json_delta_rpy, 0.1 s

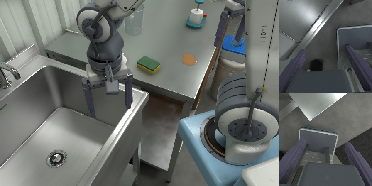R 612 -41 1158, 0 0 -100, 9 -100 0, 80. L 459 411 1140, 2 0 -100, 0 -100 0, 80. Camera 92 471 1571, 65 -24 -72, -33 -94 2

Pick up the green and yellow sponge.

{"right": {"position": {"x": -2.6, "y": -23.6, "z": -0.1}, "rotation": {"roll": 0.1, "pitch": 0.0, "yaw": 2.9}}, "left": {"position": {"x": 18.6, "y": -13.2, "z": -7.5}, "rotation": {"roll": 0.3, "pitch": -0.9, "yaw": 0.5}}}
